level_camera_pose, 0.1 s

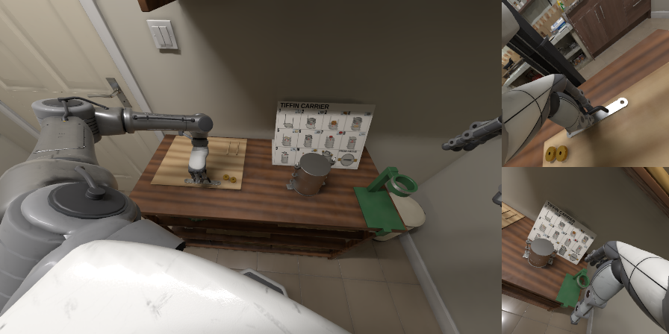R 401 236 187, 0 100 0, 18 0 98, 104, tips 9 -10 133, 25 112 135, 7 113 135, -11 113 131. L -223 603 429, 0 100 0, 7 0 100, 5, tips 17 -39 134, 26 -59 136, 6 -61 135, -11 -44 67. Base. Head 25 51. Camera 658, 0 78 63, 100 0 0
R600559297500600500518500598104t500500500i500500500m500500500r500500500 L444651357500600500507500600005t500500500i500500500m500500500r500500500 B500500500 E500500

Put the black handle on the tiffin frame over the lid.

L445647357500600500507500600000t501496499i499503499m500501499
